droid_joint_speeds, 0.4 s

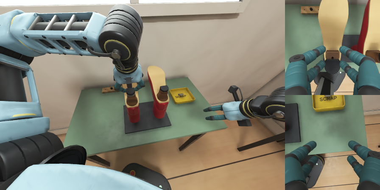R joints 89 73 -83 129 -100 73 -57, 457 -215 913, 38 18 -91, 42 -91 0, 64, tips 19 -40 131, 19 40 131, -19 41 131, -19 -40 131. L joints 128 49 -94 131 -78 101 19, 376 170 1040, 37 21 -91, 49 -87 0, 27, tips 19 22 131, 19 -21 131, -19 -23 131, -19 23 131. Torso joints 598. Base. Head 20 48. Camera 127 26 1297, 63 23 -74, 34 -94 0

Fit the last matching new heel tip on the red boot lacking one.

[0.00, 0.00, 0.00, 0.00, 0.00, 0.00, 0.00, 0.42, 0.000, 0.000, 0.000, 0.000, 0.000, 0.000, 0.000, 0.000, 0.000, 0.000, 0.000, 0.000, -0.04, 0.02, -0.04, -0.01, -0.09, -0.02, -0.01, 0.76, 0.000, 0.000, 0.000, 0.000, 0.000, 0.000, 0.000, 0.003, 0.000, 0.000, -0.003, -0.002, 0.000, 0.000, 0.000, 0.000, 0.00, 0.00]
